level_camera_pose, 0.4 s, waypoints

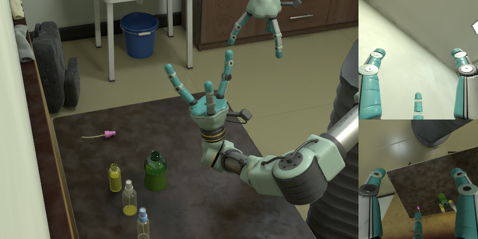R 246 796 1369, 0 100 0, -46 0 -89, 142, tips 0 -82 147, 71 41 147, -71 41 147. L 63 680 1035, -20 -97 11, 77 -9 63, 142, tips 0 82 147, 71 -41 147, -71 -41 147. Camera 1146, 1 62 78, 100 -2 0
R561699592500600500454500411142t500500500i500500500m500500500 L516670509480403511577491563142t500500500i500500500m500500500

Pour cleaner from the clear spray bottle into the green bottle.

L530683534528430566562566544142
